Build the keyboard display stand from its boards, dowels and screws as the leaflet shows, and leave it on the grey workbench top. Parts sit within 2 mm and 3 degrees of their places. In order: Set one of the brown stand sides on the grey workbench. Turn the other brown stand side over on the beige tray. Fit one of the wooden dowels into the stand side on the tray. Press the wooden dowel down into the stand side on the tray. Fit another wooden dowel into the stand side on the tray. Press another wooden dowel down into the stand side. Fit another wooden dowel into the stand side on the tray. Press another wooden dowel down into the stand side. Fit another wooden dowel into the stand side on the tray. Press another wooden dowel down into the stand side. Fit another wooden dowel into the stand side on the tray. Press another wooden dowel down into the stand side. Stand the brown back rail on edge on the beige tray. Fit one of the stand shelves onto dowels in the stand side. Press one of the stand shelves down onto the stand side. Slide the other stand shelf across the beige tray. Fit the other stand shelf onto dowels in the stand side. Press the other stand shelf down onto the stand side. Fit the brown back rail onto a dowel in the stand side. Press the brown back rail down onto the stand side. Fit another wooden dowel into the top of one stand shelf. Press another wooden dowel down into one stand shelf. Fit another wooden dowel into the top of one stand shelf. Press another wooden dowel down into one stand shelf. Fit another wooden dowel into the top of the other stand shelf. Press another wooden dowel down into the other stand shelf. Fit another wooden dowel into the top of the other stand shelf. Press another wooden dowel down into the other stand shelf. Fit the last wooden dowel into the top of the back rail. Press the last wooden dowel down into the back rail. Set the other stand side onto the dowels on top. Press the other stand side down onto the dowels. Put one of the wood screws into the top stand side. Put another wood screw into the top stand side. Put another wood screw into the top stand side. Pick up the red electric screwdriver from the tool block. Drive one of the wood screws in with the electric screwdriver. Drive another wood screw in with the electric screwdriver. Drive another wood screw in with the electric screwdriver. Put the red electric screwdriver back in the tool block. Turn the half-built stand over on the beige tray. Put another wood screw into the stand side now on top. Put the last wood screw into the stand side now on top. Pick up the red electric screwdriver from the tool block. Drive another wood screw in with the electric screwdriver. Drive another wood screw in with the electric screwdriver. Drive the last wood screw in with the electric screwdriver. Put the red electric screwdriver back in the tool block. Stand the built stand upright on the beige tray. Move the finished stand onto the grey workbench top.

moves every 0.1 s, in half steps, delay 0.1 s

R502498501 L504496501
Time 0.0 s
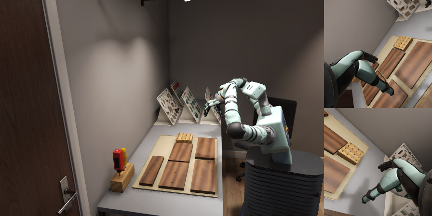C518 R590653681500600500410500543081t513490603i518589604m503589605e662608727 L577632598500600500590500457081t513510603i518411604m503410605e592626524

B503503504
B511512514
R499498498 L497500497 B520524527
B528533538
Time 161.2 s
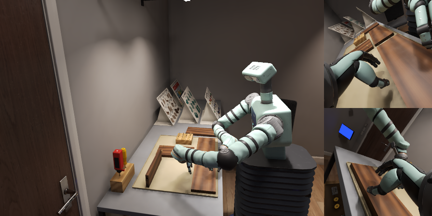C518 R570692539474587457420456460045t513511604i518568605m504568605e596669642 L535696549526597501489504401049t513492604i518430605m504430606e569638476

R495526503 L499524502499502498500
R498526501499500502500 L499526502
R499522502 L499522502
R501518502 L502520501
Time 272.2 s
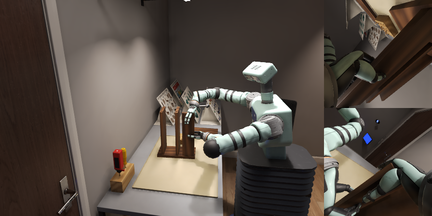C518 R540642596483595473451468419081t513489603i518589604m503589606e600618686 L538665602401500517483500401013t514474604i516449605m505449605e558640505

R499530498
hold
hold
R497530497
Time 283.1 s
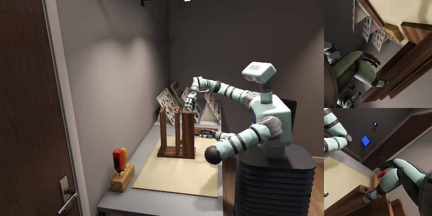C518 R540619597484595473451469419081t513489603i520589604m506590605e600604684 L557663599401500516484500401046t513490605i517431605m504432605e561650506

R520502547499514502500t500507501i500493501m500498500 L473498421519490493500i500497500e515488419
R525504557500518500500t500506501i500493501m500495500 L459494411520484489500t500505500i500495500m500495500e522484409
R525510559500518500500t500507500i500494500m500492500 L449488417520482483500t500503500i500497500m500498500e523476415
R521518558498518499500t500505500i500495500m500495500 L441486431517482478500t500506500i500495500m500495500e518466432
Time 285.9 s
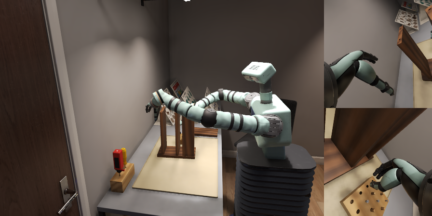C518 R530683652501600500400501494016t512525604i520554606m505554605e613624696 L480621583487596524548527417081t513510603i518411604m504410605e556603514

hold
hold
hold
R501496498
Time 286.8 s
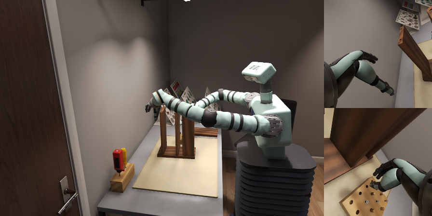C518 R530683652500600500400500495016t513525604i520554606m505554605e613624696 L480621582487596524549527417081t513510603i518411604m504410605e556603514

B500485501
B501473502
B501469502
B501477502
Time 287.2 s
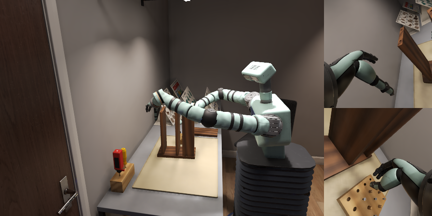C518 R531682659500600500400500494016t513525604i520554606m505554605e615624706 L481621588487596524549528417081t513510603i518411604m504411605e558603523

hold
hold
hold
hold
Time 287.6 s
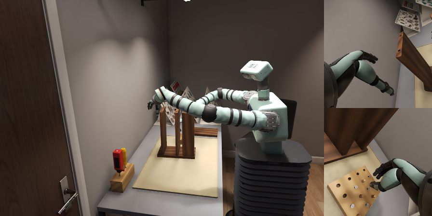C518 R532683663500600500400500494016t513525604i520554606m505554605e614623708 L482621593487596524549527417081t513510603i518411604m504410605e558604524

hold
hold
hold
hold
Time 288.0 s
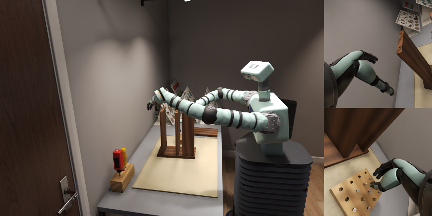C518 R532683664500600500400500494016t513525604i520554606m505554605e615624708 L482621594487596524549527417081t513510603i518411604m504410605e558603525

hold
hold
R503524497 L507498496
R505550497 L511498499499500502500
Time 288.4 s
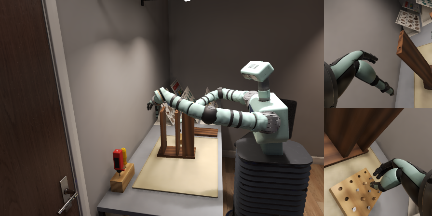C518 R532683663500600500400500494016t513525604i520554606m505554605e615624708 L482621593487596524549527417081t513510603i518411604m504410605e558603525

R505536497
L505498497
hold
hold
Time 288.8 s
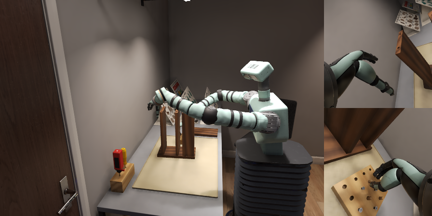C518 R532690663500600500400500494016t513525604i520554606m505554605e614628707 L483622593486596524549527417081t513510603i518411604m504410605e558604523

hold
hold
R501498502 L504496501
hold
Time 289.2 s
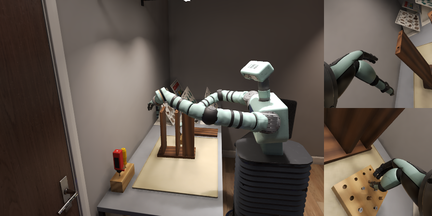C518 R532690663500600500400500494016t513525604i520554606m505554605e614628707 L483622593486596524549528417081t513510603i518411604m504410605e558604523

L504496501
hold
R502496499
hold
R502502499
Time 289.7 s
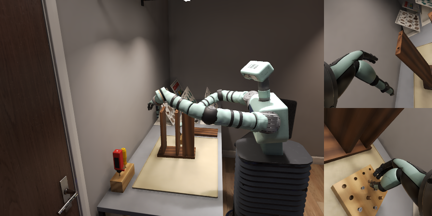C518 R532690663500600500400500494016t513525604i520554606m505554605e614628708 L483621593486596524549528417081t513510603i518411604m504410605e558603523

R502516499
R502522499502500501500
R502520499
R502512499
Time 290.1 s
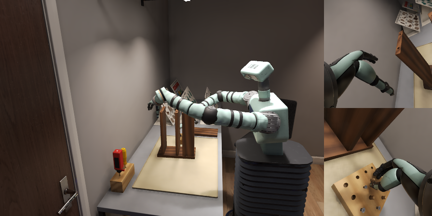C518 R532695663500600501400500494016t513525604i520554606m505554605e614630707 L483621593486596524549528417081t513510603i518411604m504410605e558603523

hold
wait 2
Rt500505500i500494500m500496500
hold
Rt500505500i500494500m500495500
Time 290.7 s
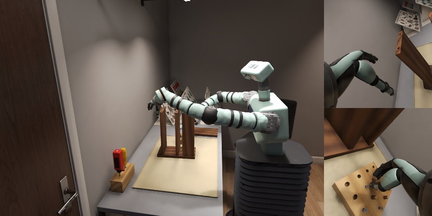C518 R532695663500600501400500494015t513526604i520553606m505553605e614631707 L483621593486596524549528417081t513510603i518411604m504410605e558603523

Rt500501500i500498499m500499500
Rt500504499i500497499m500498499
Rt500501500i500499500m500498500
Rt500502500i500499500m500499500
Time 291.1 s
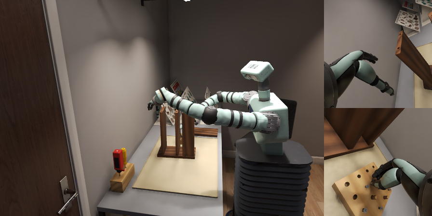C518 R532695663500600501400500494006t513530604i520547605m505549605e614631707 L483621593486596524549528417081t513510603i518411604m504410605e558603523

Rt501505498i499497499m500498499
Rt501506498m500497499
hold
hold
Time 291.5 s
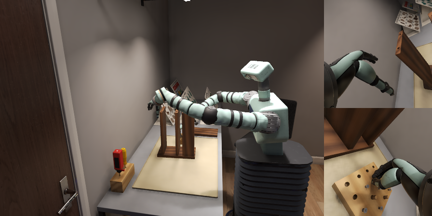C518 R532695663500600501400500494001t513533603i520546605m505548604e614631707 L483621593486596524549528417081t513510603i518411604m504410605e558603523

Ri500497499
R502494499t500504499
R502490499
R502480499
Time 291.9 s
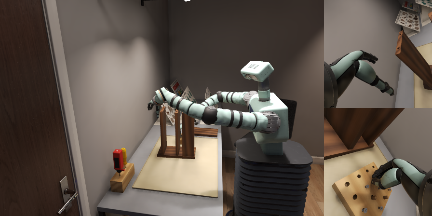C518 R532695663500600501400500494000t513533604i520545605m505547605e614630707 L483621593486596524549528417081t513510603i518411604m504410605e558603523

R502468499
R499452496500498500500
R496434493499494502500
R491418489499492502500
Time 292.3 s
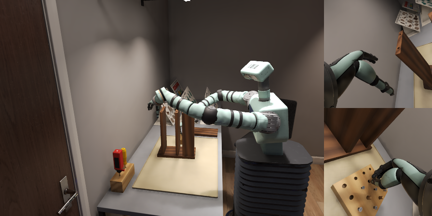C518 R532689663500600501400500493000t513533604i520545604m505547605e614627708 L483621593486596524549528417081t513510603i518411604m504410605e558603523

R486408483499488502500
R481402480499486502500
R478402477499488502500
R476404474499488502500
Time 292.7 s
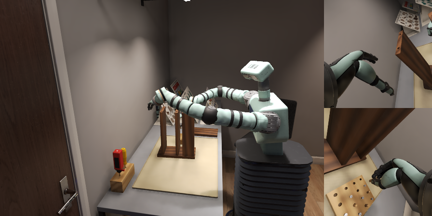C518 R528667659498600500401498484000t513533604i520545604m505547605e612616706 L483621593486596524549528417081t513510603i518411604m504410605e558603523

R473404471499488502500
R472406469499488502500
R470406468499488502500e464462465
R468408468499488502500
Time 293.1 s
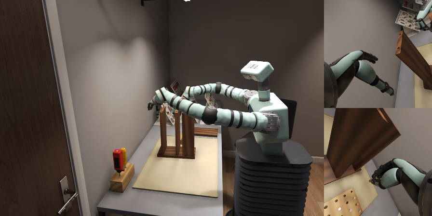C518 R522649654497600500403497476000t513533604i520545604m505547605e607611702 L483621593486596524549528417081t513510603i518411604m504410605e558603523

R468410466499488502500t499503499i499499500m500497498
R464412465499488504500
R461412462499486504500
R460416459499484504500
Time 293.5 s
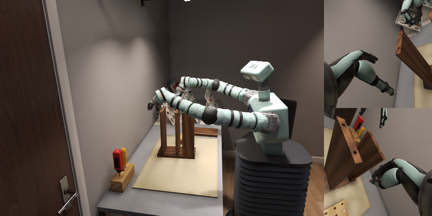C518 R514629647496600498406496467000t513533604i520545605m506547604e599603693 L483621593486596524549528417081t513510603i518411604m504410605e558603523

R456422458499484504500
R453442455498480506500
R453476453500474506500
R464510467500478506500
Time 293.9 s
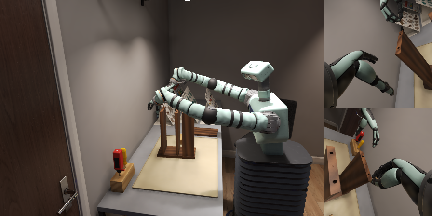C518 R503613637494600496412493454000t513533604i519545605m506547604e590597676 L483621593486596524549528417081t513510603i518411604m504410605e558603523

R485528485
R500526500
R505512504t499501500m500498500
hold
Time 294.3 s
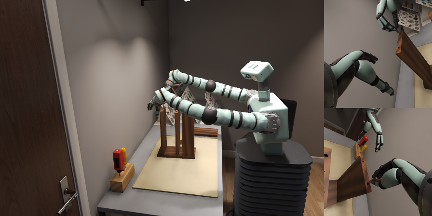C518 R498617632492600496417491445000t513533604i519545605m506547604e586600669 L483622593486596524549528417081t513510603i518411604m504410605e558603523

Ri501500500
Rt500503499
Rt500504499
Ri500499500
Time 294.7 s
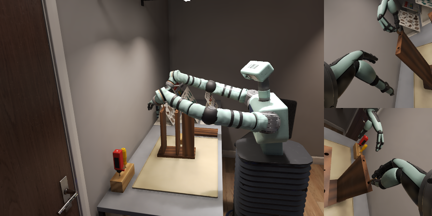C518 R498618632492600496417491445001t512532604i520545605m506547605e586600670 L483621593486596524549528417081t513510603i518411604m504410605e558603523

R506498502
Rm499497499 L504496499
Rt500502499
Rm500498499
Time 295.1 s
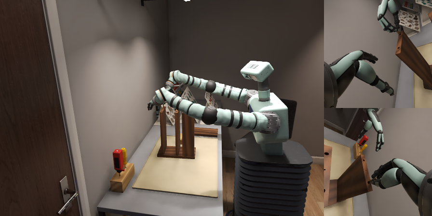C518 R498618633492600496417491445000t513533604i520545605m506547605e586600670 L483621593486596524549528417081t513510603i518411604m504410605e558603523

hold
Rt500501500
R506500500t500503499
R508502500
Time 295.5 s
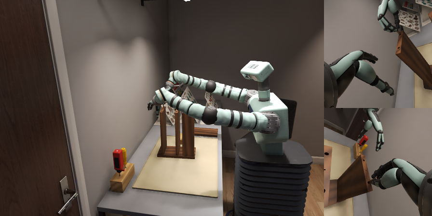C518 R498618633492600496417491445001t513532604i520545605m506547605e586600670 L483621593486596524549528417081t513510603i518411604m504410605e558603523

hold
R504498501
hold
hold
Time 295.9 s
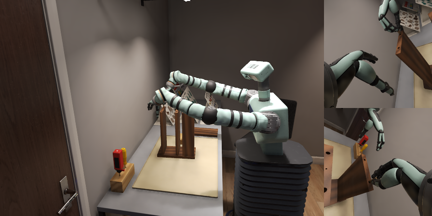C518 R499619633492600496417491445000t513533604i520545605m506547605e586601671 L483621593486596524549528417081t513510603i518411604m504410605e558603523

hold
R504500501
R504504501
R504506501
R504508499
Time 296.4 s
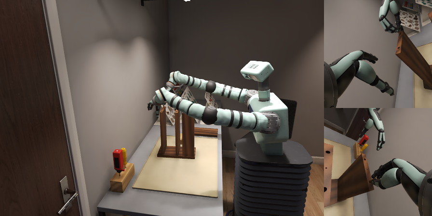C518 R499620633492600496417491445000t513533604i520545605m506547605e586602672 L483621593486596524549528417081t513510603i518411604m504410605e558603523

R504508499
Ri499498499m500497499
Rt500504499
hold
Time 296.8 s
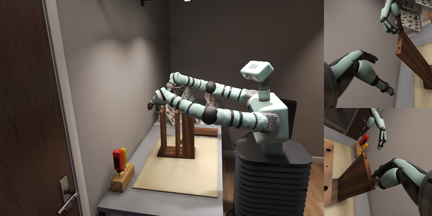C518 R499621633492600496417491445000t513533604i520544605m506546605e587602672 L483621593486596524549528417081t513510603i518411604m504410605e558603523

hold
R504494499
R504490499t501504499
R504490499t500502500
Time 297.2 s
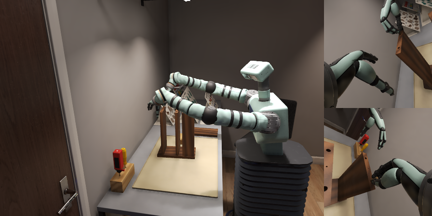C518 R499621633492600496417491445000t513533604i520545605m506547605e586602672 L483621593486596524549528417081t513510603i518411604m504410605e558603523

hold
Ri500499500m499498499
hold
Rt500501499m500499499
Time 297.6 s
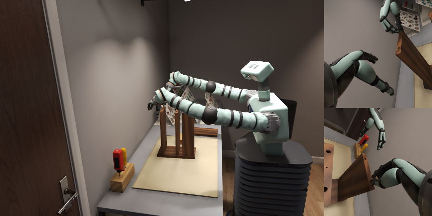C518 R499620633492600496417491445000t513533604i520545605m505546605e586602672 L483621593486596524549528417081t513510603i518411604m504410605e558603523

R502498501m501500500
R502496501i499500500
Rt500501500
Rt500503499i499499499m499499499
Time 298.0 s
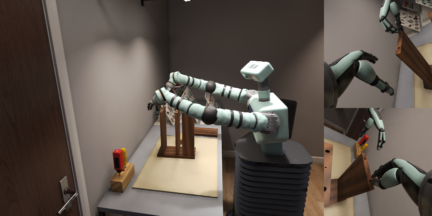C518 R499620633492600495417491445001t513532604i520545605m506547605e586602671 L483621593486596524549528417081t513510603i518411604m504410605e558603523

Rm499498499
hold
Rt501504499
hold
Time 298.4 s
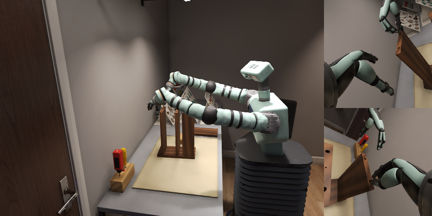C518 R499620633492600496417491445000t513533604i520545605m505546605e586602671 L483621593486596524549528417081t513510603i518411604m504410605e558603523

R504498499
R504502499i500497499
R504504501
R504506501t500504499
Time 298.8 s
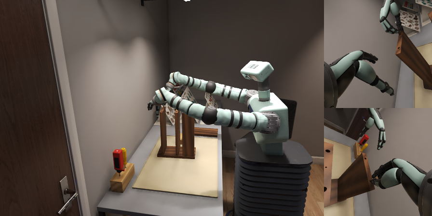C518 R499621633492600496417491445000t513533604i520545605m505546605e586602672 L483621593486596524549528417081t513510603i518411604m504410605e558603523

R504506499
Rt500504499
Rt500505498m500498499
hold
Rt500504499
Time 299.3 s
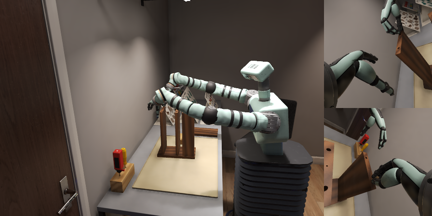C518 R499622633492600495417491445000t513534604i520544605m505546604e586603672 L483621593486596524549528417081t513510603i518411604m504410605e558603523

hold
Rt500501500i499501500m500501500
Rt500495501i500506501m500505501
Rt500491501i500509501m500508501
Rt500491500i500508500
Rt500494500
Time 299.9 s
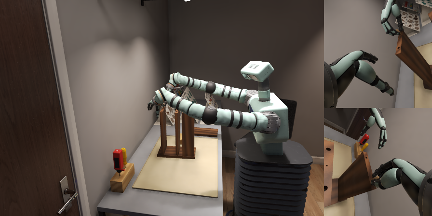C518 R499622633492600496417491445010t513529605i520551605m505552605e586603672 L483621593486596524549528417081t513510603i518411604m504410605e558603523

Ri500502500
hold
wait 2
R504494501
R504480501
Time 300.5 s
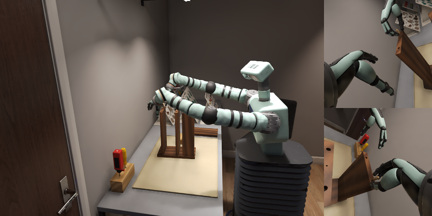C518 R499622633492600496417491445017t513525605i520554605m505554605e586603672 L483621593486596524549528417081t513510603i518411604m504410605e558603523

R506464502
R520460510501508498500
R535470525501518496500
R547510539501522496500e534496564
